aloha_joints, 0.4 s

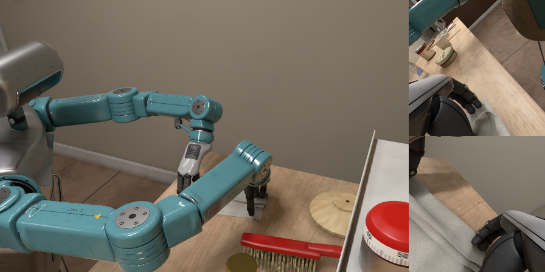R joints 117 45 -95 75 112 -58 -26, 668 -220 17, 2 3 -100, 61 79 3, 54, tips 15 10 125, 21 79 125, 4 80 125. L joints 112 -11 -83 43 123 -87 -73, 529 -122 16, 1 1 -100, 62 79 1, 51, tips 15 -15 125, 21 -81 125, 5 -81 125. Torso joints 137. Camera 330 -939 642, 25 84 -48, 95 -31 -5
[1.947, -0.193, -1.441, 0.743, 2.139, -1.514, -1.278, 0.54, 0.015, -0.015, 0.125, 0.021, -0.081, 0.125, 0.005, -0.081, 0.125, 2.040, 0.782, -1.657, 1.316, 1.955, -1.004, -0.449, 0.56, 0.015, 0.010, 0.125, 0.021, 0.079, 0.125, 0.004, 0.080, 0.125, 0.137]

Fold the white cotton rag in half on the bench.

[1.985, -0.201, -1.412, 0.720, 2.145, -1.554, -1.264, 0.37, 0.016, -0.026, 0.123, 0.021, -0.074, 0.125, 0.005, -0.078, 0.125, 2.063, 0.777, -1.638, 1.302, 1.961, -1.040, -0.445, 0.48, 0.015, 0.012, 0.124, 0.021, 0.082, 0.126, 0.004, 0.082, 0.125, 0.137]
